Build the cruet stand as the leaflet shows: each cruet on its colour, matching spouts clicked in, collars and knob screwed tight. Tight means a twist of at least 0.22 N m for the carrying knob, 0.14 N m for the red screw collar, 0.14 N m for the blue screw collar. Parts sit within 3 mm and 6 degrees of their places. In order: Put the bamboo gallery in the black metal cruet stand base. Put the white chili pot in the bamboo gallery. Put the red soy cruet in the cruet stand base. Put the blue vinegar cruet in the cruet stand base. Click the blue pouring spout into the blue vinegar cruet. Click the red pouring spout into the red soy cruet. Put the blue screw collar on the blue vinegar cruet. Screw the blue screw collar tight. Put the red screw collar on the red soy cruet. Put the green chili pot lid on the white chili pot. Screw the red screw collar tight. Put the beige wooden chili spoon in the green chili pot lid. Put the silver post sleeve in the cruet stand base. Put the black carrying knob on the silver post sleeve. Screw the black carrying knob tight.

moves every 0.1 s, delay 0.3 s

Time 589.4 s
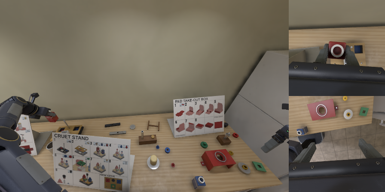C537 R636605302500600500600500502110e579540248 L338639374495585552600505501040e393574286

L501520498
L501508498
hold
hold
hold
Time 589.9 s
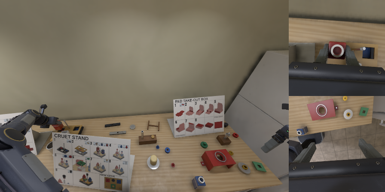C537 R636605302500600500600500502110e579540247 L337660374489586551599506511040e390580289

hold
L502498499
hold
L502498499
hold
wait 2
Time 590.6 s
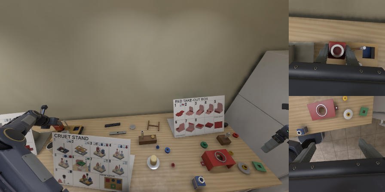C537 R636605302500600500600500502110e579540248 L338661374490586551599506511040e390580289

L500503498501499500500
L501507498
L501507498
L501503499
L501501498
